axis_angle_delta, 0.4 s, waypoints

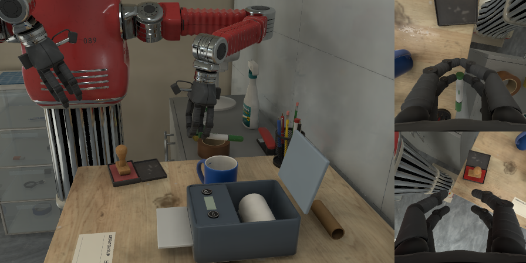R 356 28 226, -17 31 -94, 88 47 -1, 44, tips 18 -30 147, 18 30 147, -18 30 146, -18 -31 146. L 323 356 95, 3 -16 -99, -99 -14 -1, 0, tips 18 5 146, 18 -6 146, -18 -14 146, -18 13 146. Camera 1279 237 494, -92 12 -38, 13 99 0

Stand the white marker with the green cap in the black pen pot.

right position: 0.0 0.0 0.0; gripper: 4.4; thumb: 0.0 0.0 0.0; index: 0.0 0.1 0.0; middle: 0.0 0.0 0.0; ring: 0.0 0.0 0.0
left position: 0.9 2.8 8.0; rotation: -0.60 -0.25 0.76 26.2; thumb: 0.0 -1.5 -0.8; index: 0.0 2.3 -1.3; middle: 0.0 2.2 -1.0; ring: 0.0 -2.2 -1.0
